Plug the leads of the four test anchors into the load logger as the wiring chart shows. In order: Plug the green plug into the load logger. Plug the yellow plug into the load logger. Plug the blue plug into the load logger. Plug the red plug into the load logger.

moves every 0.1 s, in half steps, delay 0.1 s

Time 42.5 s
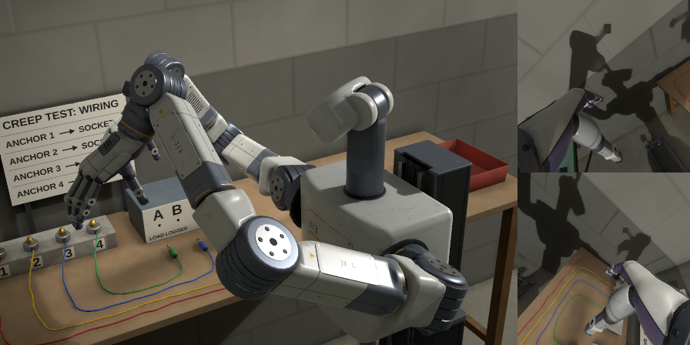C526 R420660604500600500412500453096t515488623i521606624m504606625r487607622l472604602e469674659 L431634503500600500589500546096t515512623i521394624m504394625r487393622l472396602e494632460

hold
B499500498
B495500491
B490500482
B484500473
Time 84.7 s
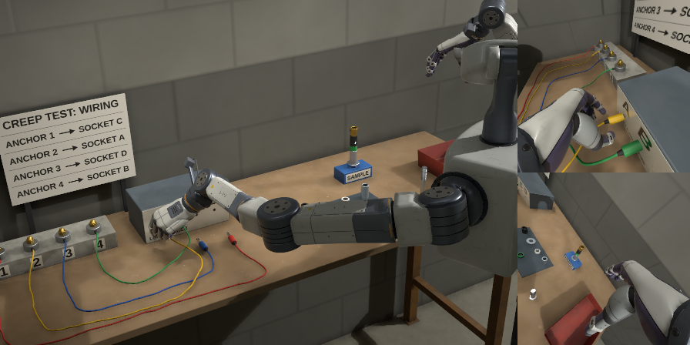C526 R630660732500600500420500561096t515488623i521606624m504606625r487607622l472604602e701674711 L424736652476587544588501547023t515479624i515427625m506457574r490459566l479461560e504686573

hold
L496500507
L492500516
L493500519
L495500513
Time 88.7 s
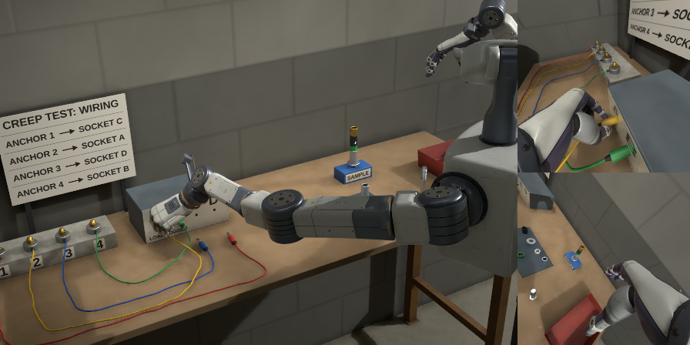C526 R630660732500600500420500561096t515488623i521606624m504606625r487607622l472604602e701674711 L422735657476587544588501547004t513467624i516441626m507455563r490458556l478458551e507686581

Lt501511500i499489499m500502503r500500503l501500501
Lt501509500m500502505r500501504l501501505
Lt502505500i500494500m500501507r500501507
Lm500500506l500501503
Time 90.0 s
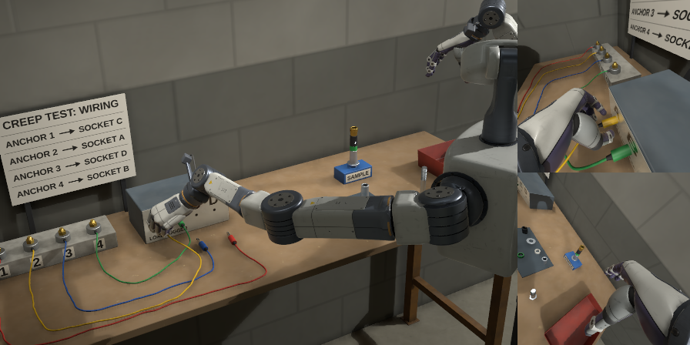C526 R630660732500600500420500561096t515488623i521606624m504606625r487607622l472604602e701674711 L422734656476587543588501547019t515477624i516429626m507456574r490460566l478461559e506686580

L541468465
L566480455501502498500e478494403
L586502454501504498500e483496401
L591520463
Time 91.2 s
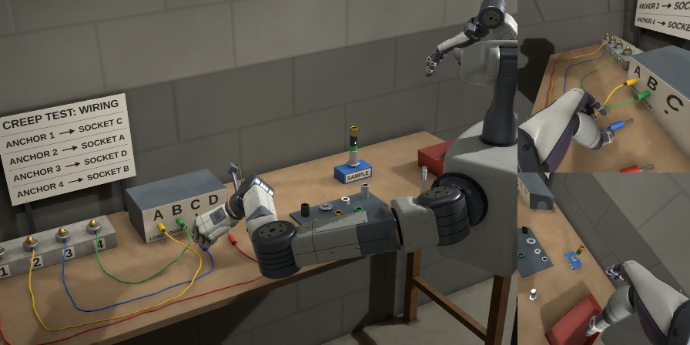C526 R630660732500600500420500561096t515488623i521606624m504606625r487607622l472604602e701674711 L453737643477587544590501544019t515477624i516430626m507456574r490460566l478461559e501688552

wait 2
L497506505
L494514512
L492526516500498500500
L489536517
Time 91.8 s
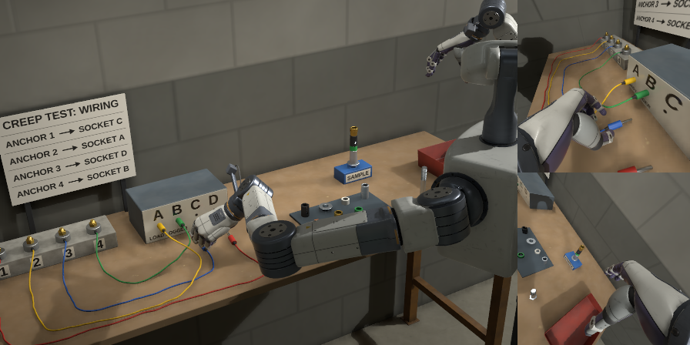C526 R630660732500600500420500561096t515488623i521606624m504606625r487607622l472604602e701674711 L452739645478587544590501544019t515477624i516430626m507456574r490460566l478461559e501689553

L493538514500498500500e505512521
L495532509e503508515
L498520504
L499514502
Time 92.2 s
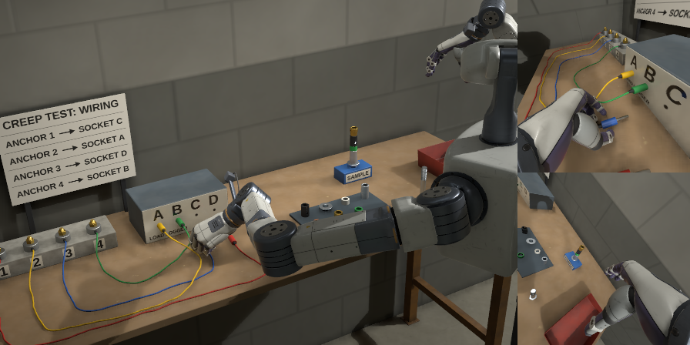C526 R630660732500600500420500561096t515488623i521606624m504606625r487607622l472604602e701674711 L450746648477587544589500545019t515477624i516430626m507456574r490460566l478461559e502692558

hold
L500508500
hold
Li499500500
Lt499497501i499505500
hold
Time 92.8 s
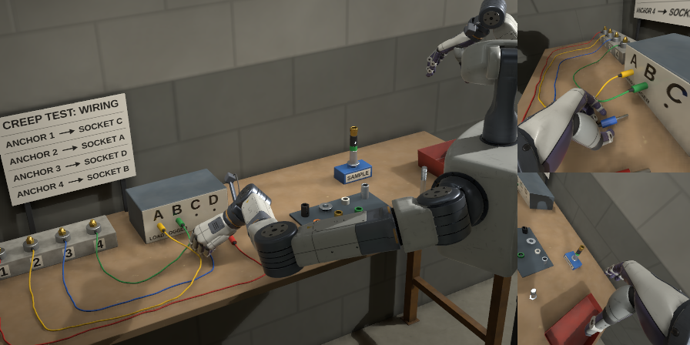C526 R630660732500600500420500561096t515488623i521606624m504606625r487607622l472604602e701674711 L451746648477587544589500545018t515476624i515430626m507456574r490460566l478461559e502692558

Lt500496500i500506500
L497510501t500494500i501506500
Lt500494500i501506500
Lt499494500i500506500
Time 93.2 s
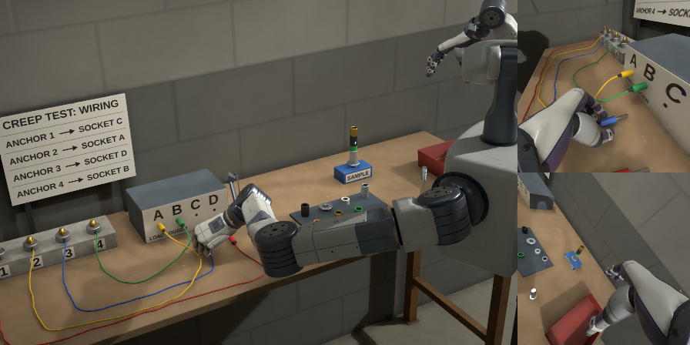C526 R630660732500600500420500561096t515488623i521606624m504606625r487607622l472604602e701674711 L451746648477587545589500545011t516473625i515437626m507456574r490460566l478461559e502692558

Lt499493500i501506500
L497510496t499493499i501506500
Lt499492499i501505500
Lt499489497i501509497m499500499
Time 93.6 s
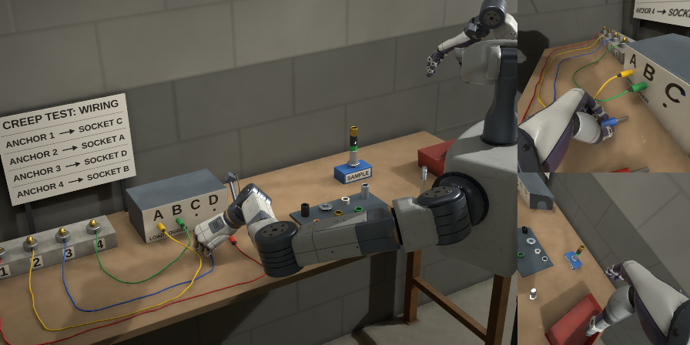C526 R630660732500600500420500561096t515488623i521606624m504606625r487607622l472604602e701674711 L451746648477586545589500545005t517470626i516442626m507456574r490460566l478461559e503692558

Lt499481493i502516493m500500497r500500497l501500498
L498508499t500475490i504522489
L500500500m500500497r500500497l501500497
L503486504m500500497r500500497
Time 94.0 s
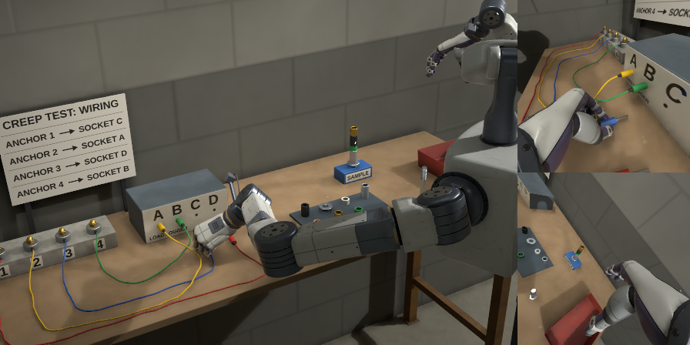C526 R630660732500600500420500561096t515488623i521606624m504606625r487607622l472604602e701674711 L451746648477587544589500545003t517468625i516443625m507456572r490460563l479460557e503692558

L508464511t500480493i504519492m500500497l500500498
L517446520t500486496i502513496m500500497r500500497l500500498
L535450533500498500500t500488497i500511496m500500497l500499498
L549466545t503489497i498512496m500500497r500499497l500499498e502486539
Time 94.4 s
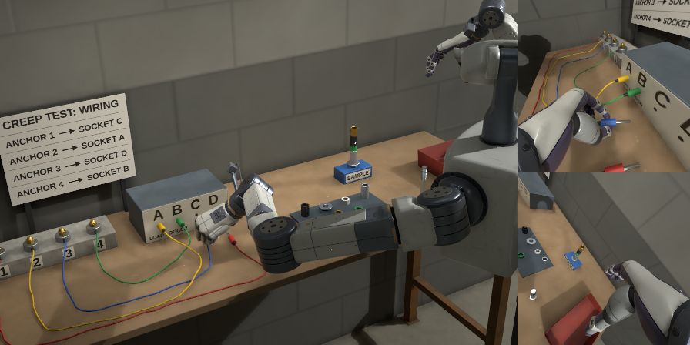C526 R630660732500600500420500561096t515488623i521606624m504606625r487607622l472604602e701674711 L453738651477587544589500546003t514467625i518442626m506456568r490460560l479460554e502690559

L552484552t504487496m500500497l500499498e506492546
L544494550t504488496i502512496m500500497r500499498l500499498e508498545
L530502542r500499498l500499498e509502543
L515500537t501488497m500499498
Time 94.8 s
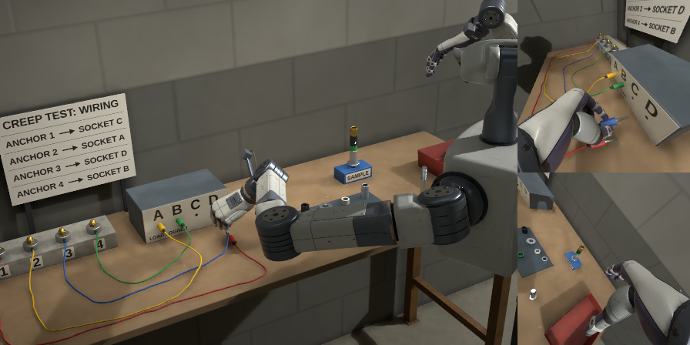C526 R630660732500600500420500561096t515488623i521606624m504606625r487607622l472604602e701674711 L463735661477587544589500546004t516468625i516442626m507456564r490459558l478459552e503689568

L504500527r500499499
L498500517
L498500508
hold
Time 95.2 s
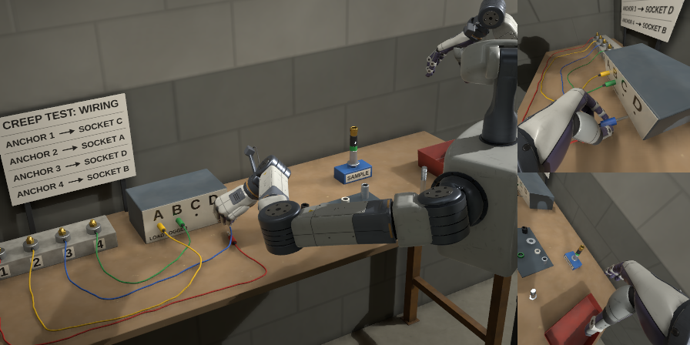C526 R630660732500600500420500561096t515488623i521606624m504606625r487607622l472604602e701674711 L464735666477587544589500546004t516468625i516443626m507455563r490458556l478458551e505689574

hold
L498500499
L497500501
L493500505
L489500512502500501500
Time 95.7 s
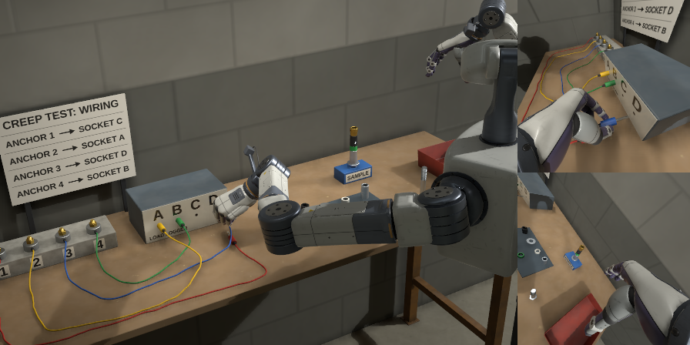C526 R630660732500600500420500561096t515488623i521606624m504606625r487607622l472604602e701674711 L463735666477587544589500546004t516468625i516443626m507455563r490458556l478458551e505689574

L488498514
L493500514
L494500515
L494500515
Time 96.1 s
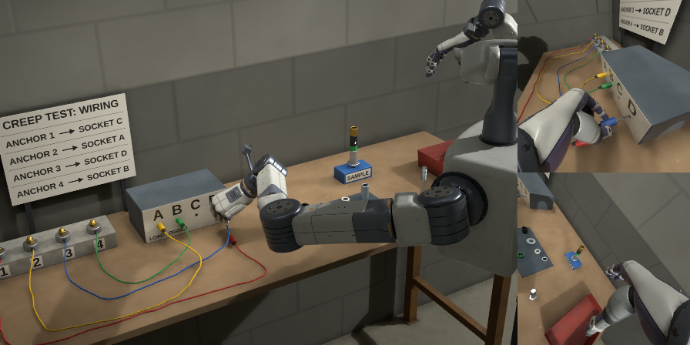C526 R630660732500600500420500561096t515488623i521606624m504606625r487607622l472604602e701674711 L461735669477586544589500546004t516468625i516443626m507455563r490458556l478458551e506689577

L495500518
L495500518
hold
L501498507t502487496r499499499
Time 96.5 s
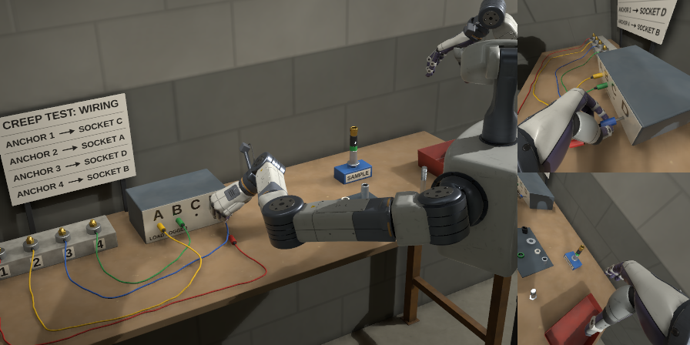C526 R630660732500600500420500561096t515488623i521606624m504606625r487607622l472604602e701674711 L460735672476587544589500547004t516468625i516443626m507455563r490458556l478458551e507689581

Lt503484495i503515494
Lt503482494i503517493
L499500502t502481494i503519493
Lt503473490i505526488
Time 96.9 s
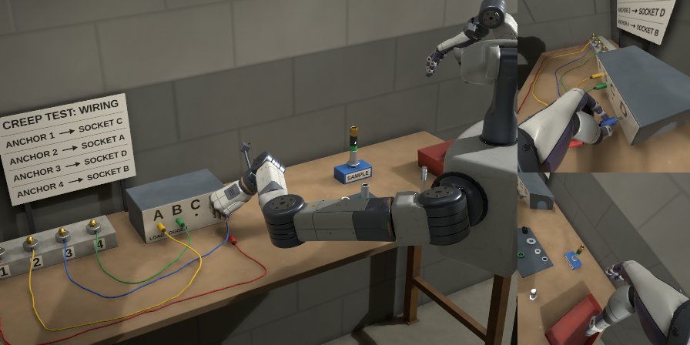C526 R630660732500600500420500561096t515488623i521606624m504606625r487607622l472604602e701674711 L460735673476587544589500547004t517468625i516443626m507455563r490457556l478458551e507689581

L497500505t505462482i508536480r500500501
L496500507t505462481i508537478
hold
L497498505r500499499
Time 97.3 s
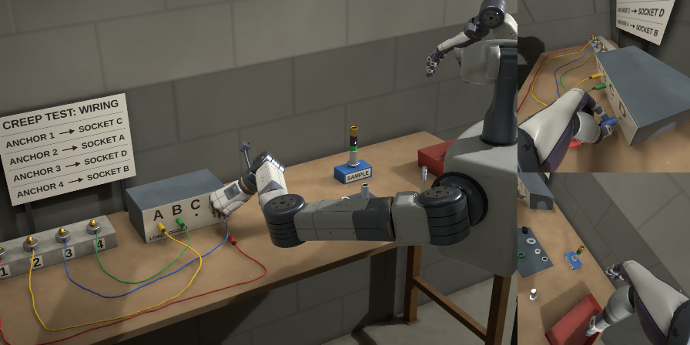C526 R630660732500600500420500561096t515488623i521606624m504606625r487607622l472604602e701674711 L460735673476586544589500546003t517467625i516443626m507455563r490457556l478458551e507689582

hold
hold
hold
L499500506
L497498510
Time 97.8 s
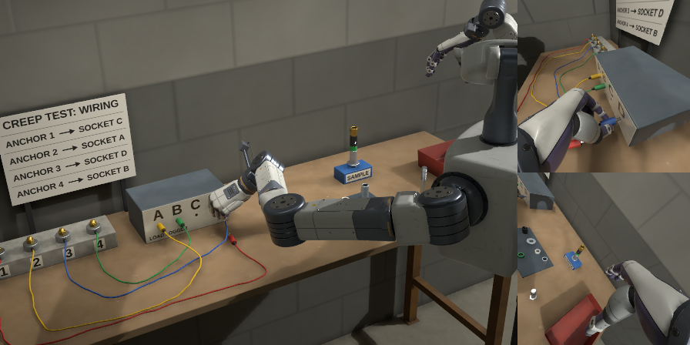C526 R630660732500600500420500561096t515488623i521606624m504606625r487607622l472604602e701674711 L460735674476587544589500546002t517466625i516443626m507455563r490457556l478458551e508689582

L497498514
L495498518
L494500521
L492500525
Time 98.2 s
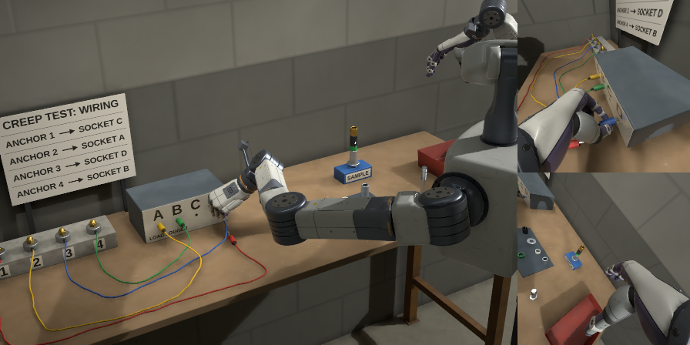C526 R630660731500600501420500560096t515488623i521606624m504606625r487607622l472604602e701674711 L459735675476587544588500547002t515466624i516443626m507455563r490457556l478458551e508689584

L492500525
L493502523
L494502521
hold
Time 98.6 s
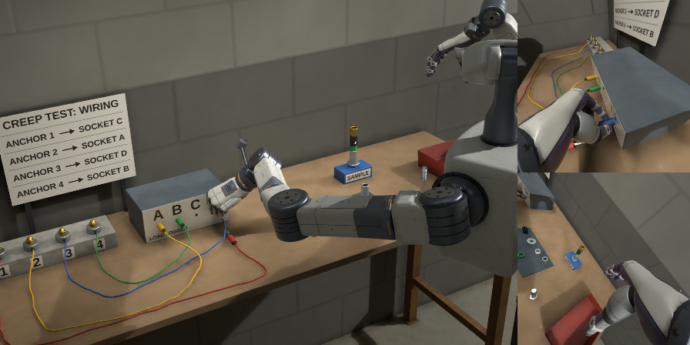C526 R630659731500600501420499560096t515488623i521606624m504606625r487607622l472604602e701674711 L458735677476587544588501547002t513466624i516443626m507455563r490457556l478458551e510689587

L495504513t510464482
L499504502t508463481e494496495
L503504495e490494488
L502504496
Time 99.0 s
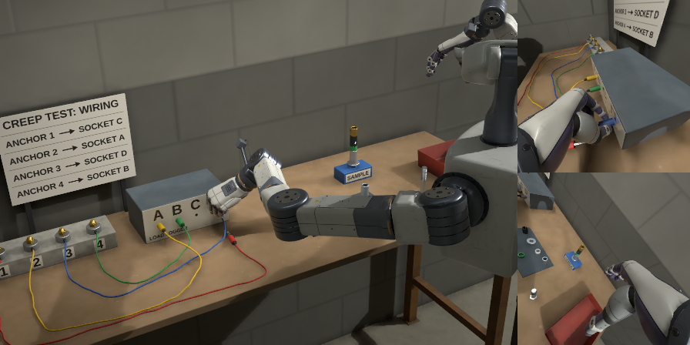C526 R630660732500600501420500561096t515488623i521606624m504606625r487607622l472604602e701674711 L458735677476586544588501547002t513466624i516443626m507455563r490457556l478458551e509688587

hold
hold
Lt503476491i504524490
Lt500496499i500504499
Lt500502500i500498500
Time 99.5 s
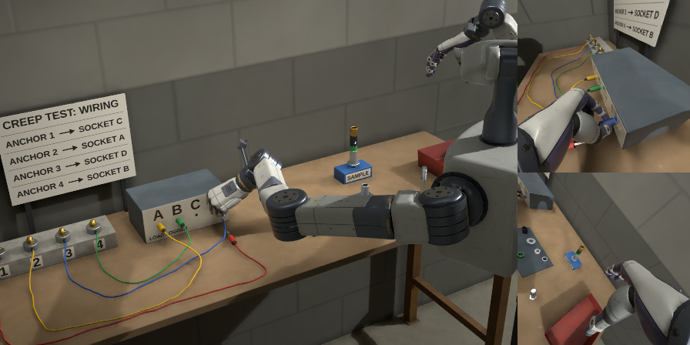C526 R630660732500600500420500561096t515488623i521606624m504606625r487607622l472604602e701674711 L458735677476586545589501547002t514466624i516443626m507455563r490457556l478458551e509688586

Lt500504500i499497500
Lt500506499i499493499m500500502r500501501l500501501
Lt501512499i499487499m500499504r500500503
Lt501508500i499489499m500501505r500501504l501502505
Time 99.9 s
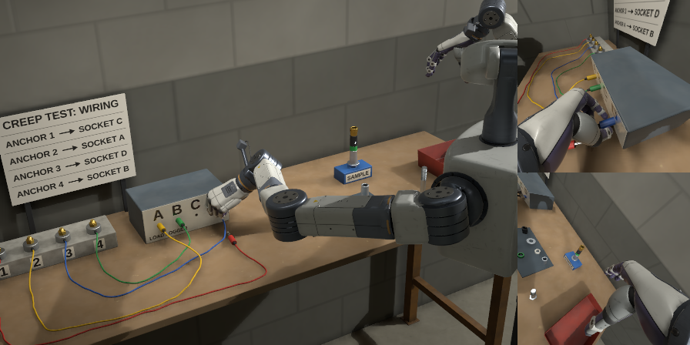C526 R630660732500600500420500561096t515488623i521606624m504606625r487607622l472604602e701674711 L458735677476586544589500546011t514472624i515437626m507455564r490457556l478459551e509688586

Lt501504500i500494500m500502507r500503505l501501504
Lt501499500i500499500m500502507r500502506
Li500501500r500500503l501501503
Lr500499503
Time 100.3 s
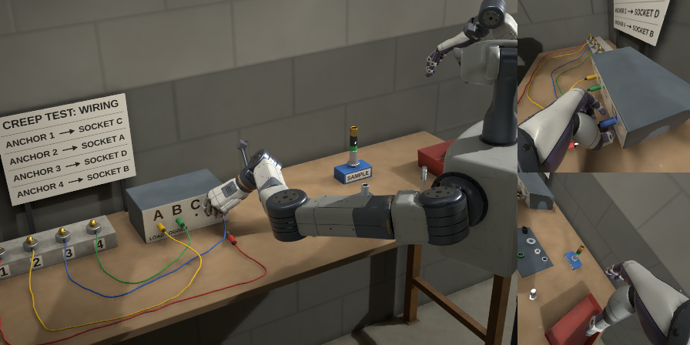C526 R630660732500600500420500561096t515488623i521606624m504606625r487607622l472604602e701674711 L458735677476586544589500546020t515477624i515428625m507457572r490460563l479460556e509688586

Lm500500501r500500502l500501502
Ll500500502
Lr500501501
L501498498
L503492495
L507482486500502500500
